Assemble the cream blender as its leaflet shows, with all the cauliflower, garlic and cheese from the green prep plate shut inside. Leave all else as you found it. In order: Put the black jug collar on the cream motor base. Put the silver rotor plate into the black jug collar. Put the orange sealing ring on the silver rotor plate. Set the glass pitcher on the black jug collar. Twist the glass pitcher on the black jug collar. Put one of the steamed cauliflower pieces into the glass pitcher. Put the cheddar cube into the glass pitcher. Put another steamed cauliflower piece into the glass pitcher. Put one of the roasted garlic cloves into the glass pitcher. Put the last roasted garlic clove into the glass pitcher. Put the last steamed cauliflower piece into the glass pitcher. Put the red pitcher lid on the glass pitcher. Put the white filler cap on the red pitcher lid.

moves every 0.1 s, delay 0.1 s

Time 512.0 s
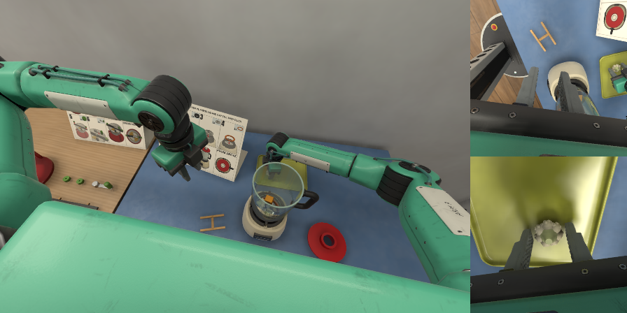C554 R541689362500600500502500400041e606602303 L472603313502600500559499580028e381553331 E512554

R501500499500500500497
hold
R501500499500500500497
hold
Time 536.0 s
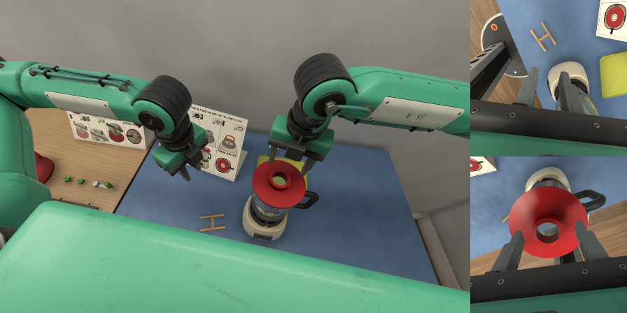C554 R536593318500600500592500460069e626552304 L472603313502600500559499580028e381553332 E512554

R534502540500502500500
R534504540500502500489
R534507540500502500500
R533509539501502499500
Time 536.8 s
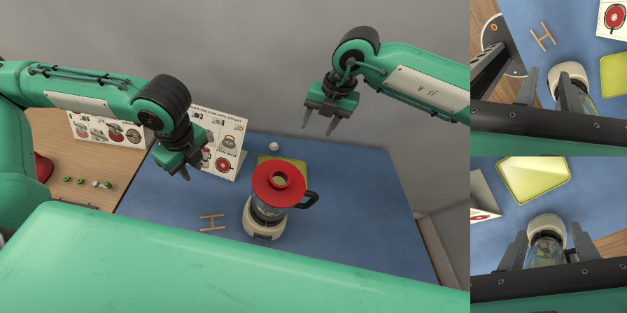C554 R563602353499600500589501455058e635558295 L472603313502600500559499580028e381552332 E512554

R523532530500502499500e497512502
R521535528501502499500e496514503
R521539527501502500500
R522540526501502500500
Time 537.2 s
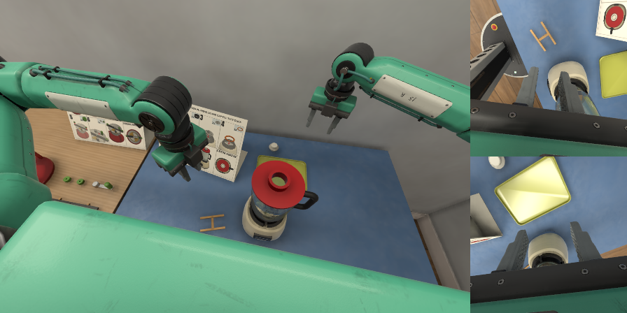C554 R571616364500600499588500452058e634564296 L472604313502600500559499580028e381553332 E512554

R521539526501502500500
R520539525501503500500
R519539525
R518541524501502499500
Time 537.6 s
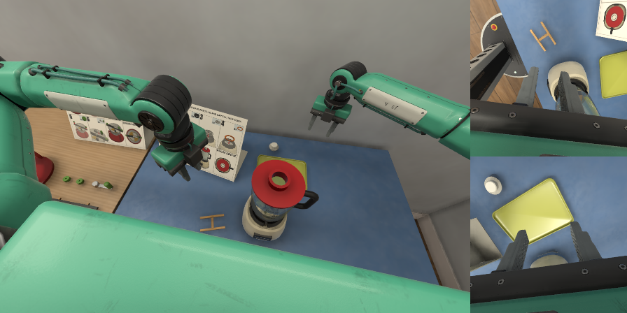C554 R582634377499600499586500449058e631571298 L472603313502600500559499580028e380553331 E512554

R515543521501502499500
R512545517
R509548513501501500500
R506549510
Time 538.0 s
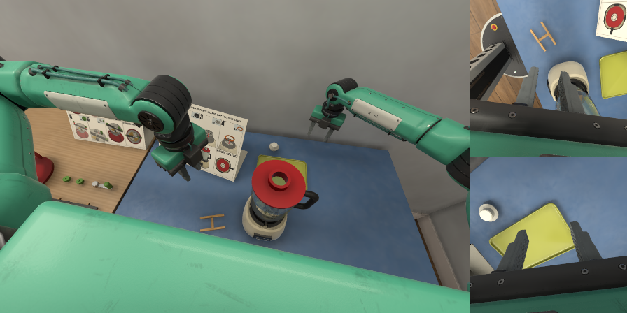C554 R588654385500600499585500447058e624579301 L472603313502600500559499580028e381553331 E512554

R503546507
R500541504
R498534502
R499527501
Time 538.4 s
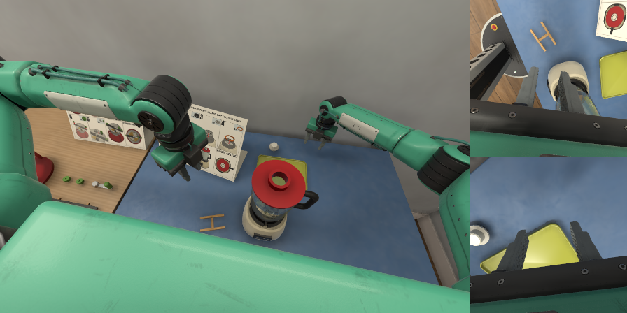C554 R589672387500600499585500447058e618588303 L472603313502600500559499580028e381553331 E512554

R500520500
R500513498
R500507498
hold
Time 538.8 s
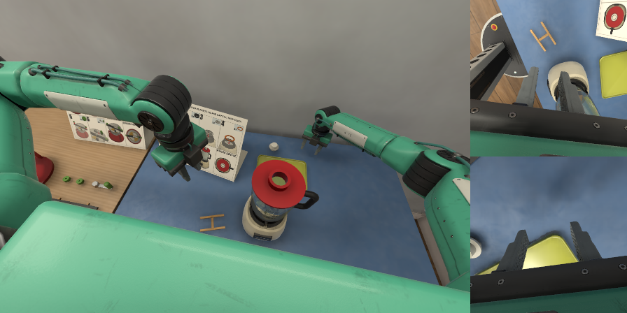C554 R589678387500600500585500447058e615591303 L472603313502600500559499580028e381553331 E512554

hold
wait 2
B500500501
B500500511
B500500528
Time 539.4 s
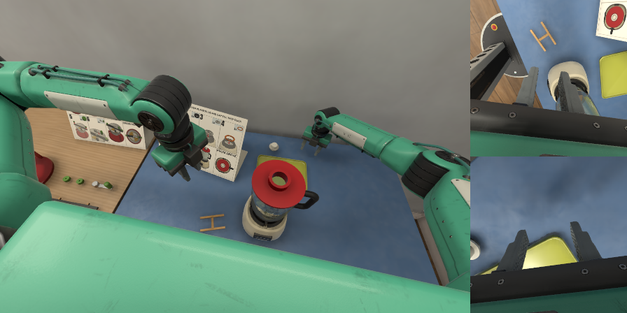C554 R589679388500600500585500447058e614591304 L472603313502600500559499580028e380553330 E512554

R498498499 B500500544
B500500554
B500500556
B500500548
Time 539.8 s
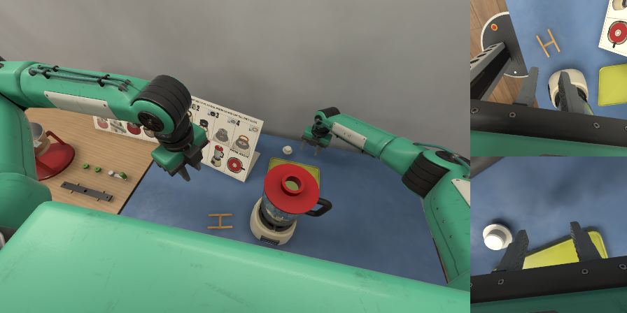C554 R589679388500600500585500447058e613591306 L472603313502600500559499580028e378553329 E512554

B500500533
B500500515
hold
hold
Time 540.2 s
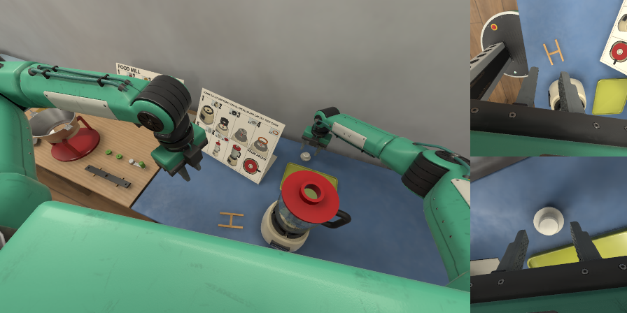C554 R589678388500600500585500447058e615591303 L472603313502600500559499580028e381553331 E512554

hold
hold
hold
hold
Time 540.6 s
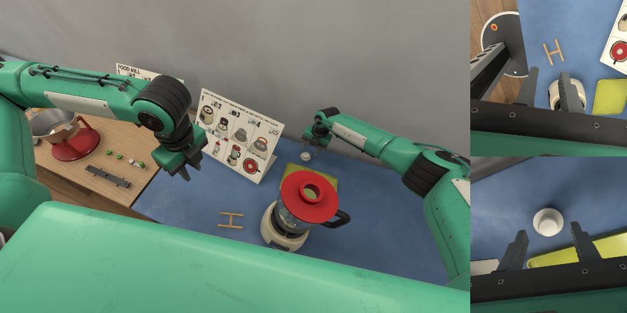C554 R589678388500600500585500447058e615591303 L472603313502600500559499580028e381553331 E512554

R500501498
R500502498
R499503498
R499504498
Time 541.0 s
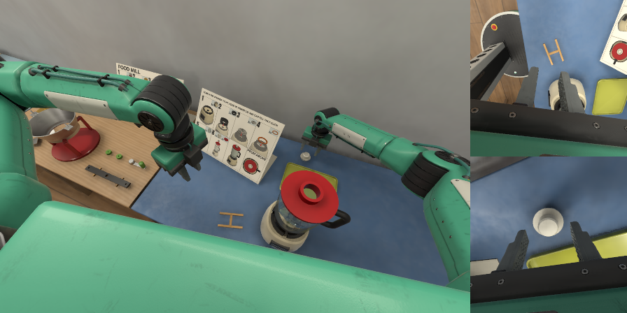C554 R589680387500600500585500447058e615592303 L472603313502600500559499580028e380553331 E512554

R499505497
R499505497
R499505498
R500505498
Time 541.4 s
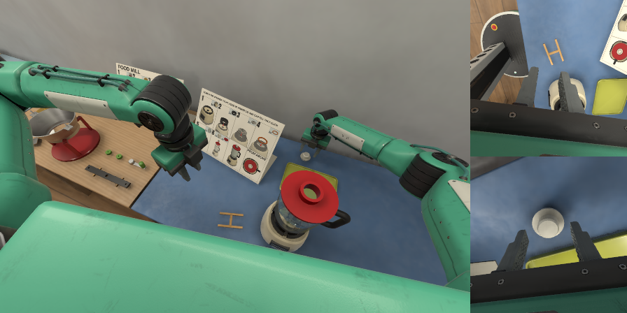C554 R589682387500600500585500447058e614593303 L472603313502600500559499580028e381553331 E512554

R499504498
R499504499
R499505499
R500505499
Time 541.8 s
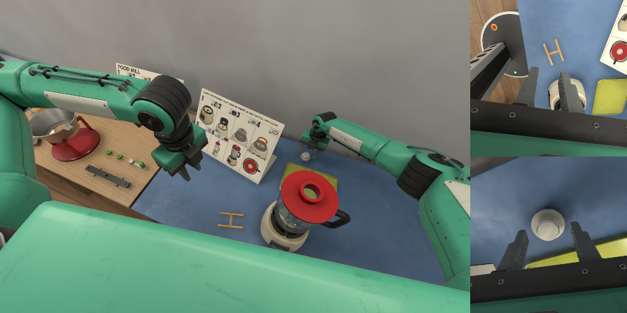C554 R588685387500600500585500447058e613594303 L472603313502600500559499580028e381553331 E512554

R500505499
R500505498
R500504498
R500503499
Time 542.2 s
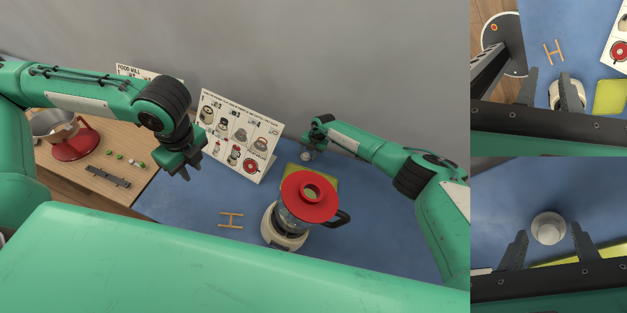C554 R588687387500600500585500447058e612595303 L472603313502600500559499580028e381553331 E512554

R500502499
R500501499
hold
hold
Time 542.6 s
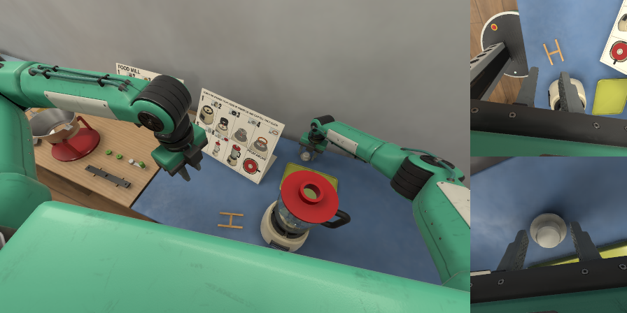C554 R588688387500600500585500447058e611596304 L472603313502600500559499580028e381553331 E512554

R500499499
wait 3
R499499499
R498499499
hold
hold
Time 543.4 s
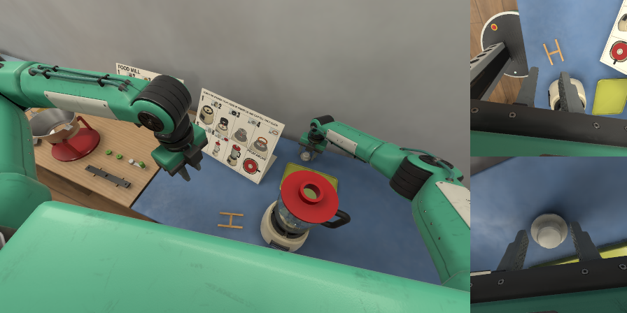C554 R588688387500600500585500447058e611596304 L472603313502600500559499580028e381553331 E512554

hold
R500498499500500500460
R500498499500500500460
R500499499500500500460
R500499498500500500469
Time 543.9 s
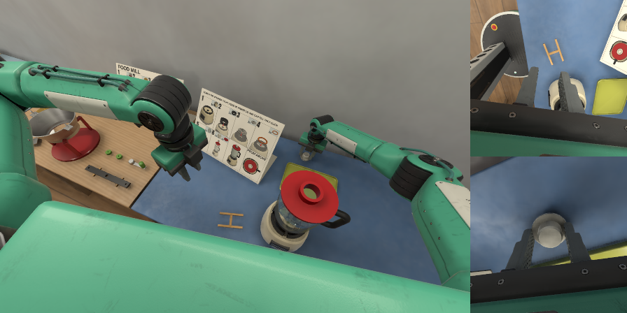C554 R588688387500600500585500447031e611596304 L472603313502600500559499580028e381553331 E512554

hold
hold
hold
hold
R501493498
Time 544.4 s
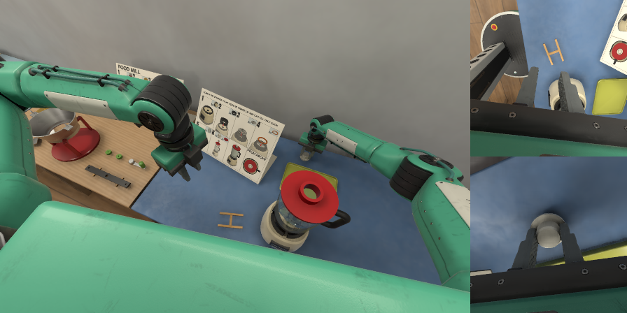C554 R588688387500600500585500447031e611596304 L472603313502600500559499580028e381553331 E512554

R501485498
R501476498
R500470497
R500462497
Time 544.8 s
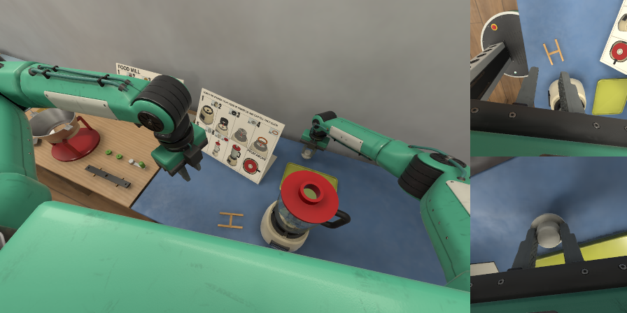C554 R588679386500600500585500447031e616591303 L472603313502600500559499580028e381553331 E512554

R501456495
R500450493
R500448491
R501446489
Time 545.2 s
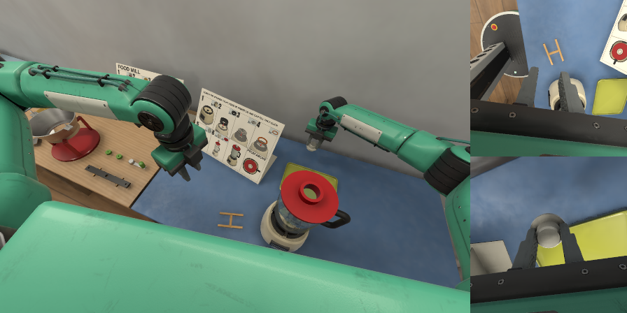C554 R588659384500600500585500447031e624582300 L472603313502600500559499580028e380553331 E512554

R502445488
R501445488
R501444488
R501445488
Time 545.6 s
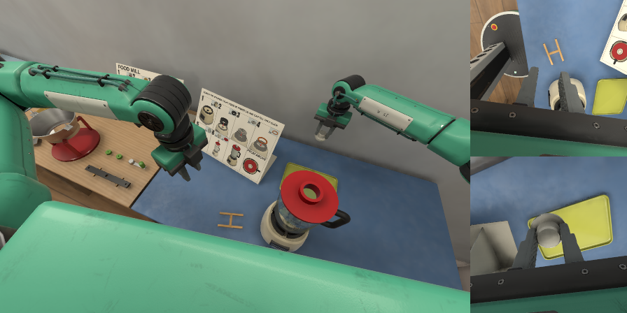C554 R589636379500600500585500447031e632571297 L472603313502600500559499580028e380553331 E512554

R501446488
R499447486
R497449483
R495450478
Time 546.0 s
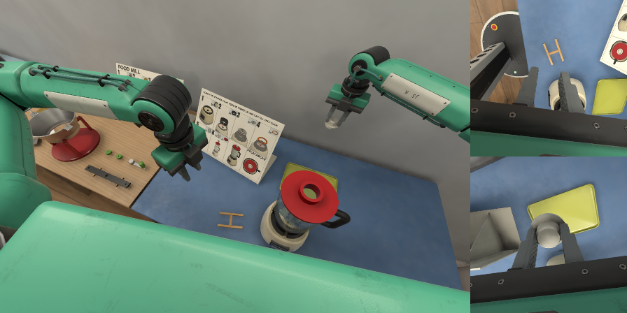C554 R589614374500600500585500447031e636562293 L472603313502600500559499580028e380553331 E512554

R493452473
R488457467
R482464463
R477473459
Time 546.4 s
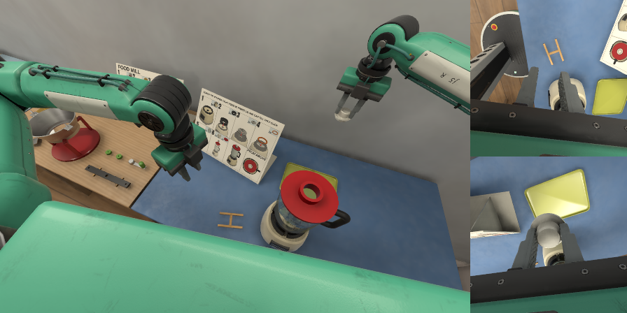C554 R582594359500600501585500447031e641555288 L472603313502600500559499580028e380553332 E512554

R474480457
R473486455e506494492
R472490453e504493494
R472494451
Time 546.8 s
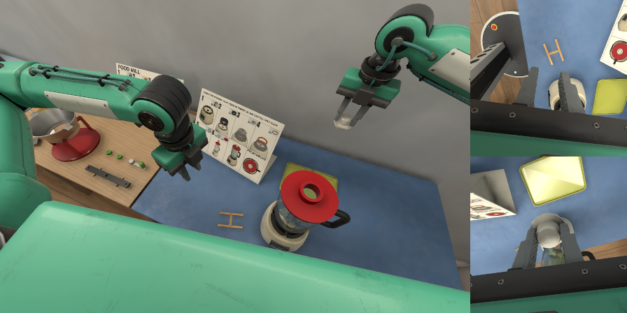C554 R573589342500600501585500447031e644552284 L472603313502600500559499580028e380553332 E512554

R472498451
R472500452
R470500452
R470500453
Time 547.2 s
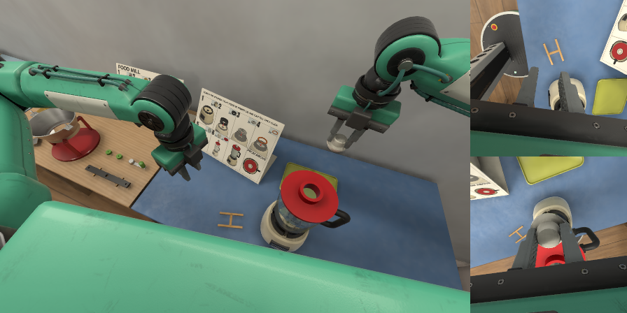C554 R561589322500600501585500447031e644551284 L472603313502600500559499580028e380553332 E512554

R470500454e491493511
R472501457
R475503463
R482510473
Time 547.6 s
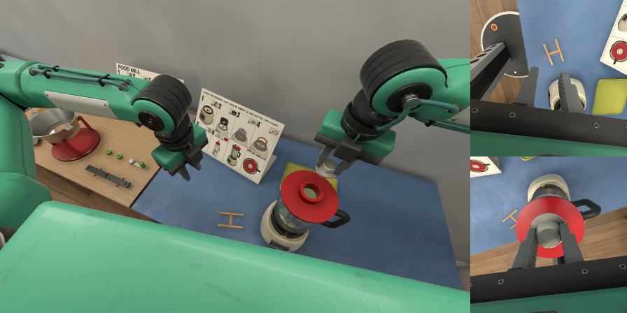C554 R549590303501600500585500447031e640548289 L472603313502600500559499580028e381553332 E512554

R488516483
R493518490
R497514494
R499507497
